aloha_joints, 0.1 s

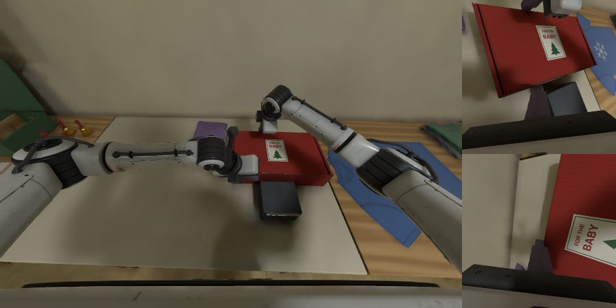R joints 63 19 -62 69 39 -75 -46, 683 -140 85, 50 -1 -87, -87 1 -50, 0. L joints 70 22 -90 108 54 -58 82, 437 -84 77, 27 -49 -83, -22 -87 44, 0. Torso joints 344. Base. Head 0 50. Camera 147 0 549, 64 0 -77, 0 -100 0
[1.215, 0.388, -1.570, 1.882, 0.935, -1.011, 1.425, 0.00, 1.102, 0.330, -1.075, 1.209, 0.681, -1.316, -0.799, 0.00, 0.344, 0.000, 0.000, 0.000, -0.001, 0.871]

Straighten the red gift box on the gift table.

[1.215, 0.388, -1.570, 1.878, 0.926, -1.009, 1.426, 0.00, 1.106, 0.325, -1.074, 1.199, 0.688, -1.317, -0.808, 0.00, 0.344, 0.000, 0.000, 0.000, -0.002, 0.870]
